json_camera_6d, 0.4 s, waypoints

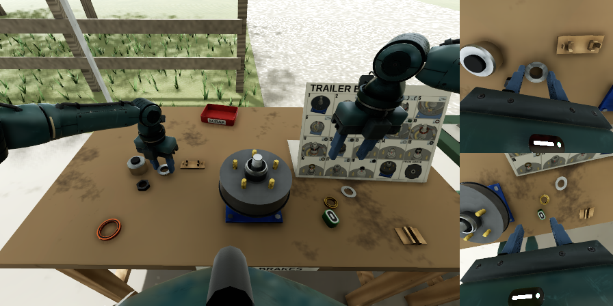R 267 1 465, 0 72 70, 100 0 0, 54. L -215 46 665, 0 72 69, 97 18 -19, 45. Base. Head 0 44. Camera 1338, 0 -72 -70
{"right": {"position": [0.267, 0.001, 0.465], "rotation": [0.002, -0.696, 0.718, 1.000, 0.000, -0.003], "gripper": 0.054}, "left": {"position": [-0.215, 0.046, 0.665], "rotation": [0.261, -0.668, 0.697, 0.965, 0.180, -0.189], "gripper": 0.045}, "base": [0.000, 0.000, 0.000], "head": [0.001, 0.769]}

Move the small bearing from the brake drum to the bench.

{"right": {"position": [0.268, 0.001, 0.465], "rotation": [0.002, -0.696, 0.718, 1.000, 0.000, -0.003], "gripper": 0.054}, "left": {"position": [-0.213, 0.060, 0.678], "rotation": [0.260, -0.670, 0.695, 0.966, 0.180, -0.188], "gripper": 0.039}, "base": [0.000, 0.000, 0.000], "head": [0.001, 0.769]}
